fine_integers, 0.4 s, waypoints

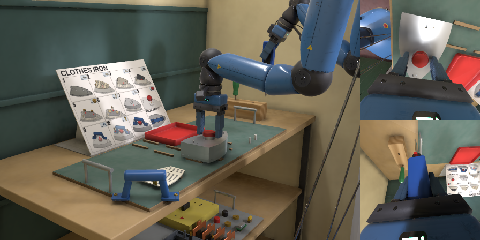R 463 -280 289, 50 8 -86, -17 99 0, 46. L 442 162 81, 0 0 -100, 100 2 0, 56. Base. Camera -165 1154 427, 57 -78 -26, -81 -59 1
46291,-27960,28906,-2244,26065,586,4609,44239,16167,8127,-21940,-22437,-7,5610,0,0,0

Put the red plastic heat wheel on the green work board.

46252,-27949,29008,-2244,26062,582,3614,44210,16088,8301,-21938,-22437,-6,3091,-8,2,0
